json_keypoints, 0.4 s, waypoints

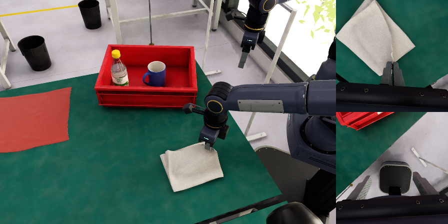R 426 71 218, 4 0 -100, 14 -99 1, 91. L 414 417 88, 0 1 -100, -2 -100 -1, 2. Camera 323 910 791, 30 -60 -75, -89 -46 1
{"right": {"points": [421.1, 70.8, 338.0, 417.9, 125.7, 217.8, 433.8, 15.9, 218.4]}, "left": {"points": [414.1, 416.6, 207.5, 413.9, 406.1, 87.5, 414.4, 428.5, 87.6]}}

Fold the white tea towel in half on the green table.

{"right": {"points": [409.2, 118.2, 325.8, 406.1, 171.4, 206.4, 431.2, 70.5, 206.1]}, "left": {"points": [399.7, 433.4, 221.8, 399.7, 421.9, 101.8, 399.8, 445.5, 101.9]}}
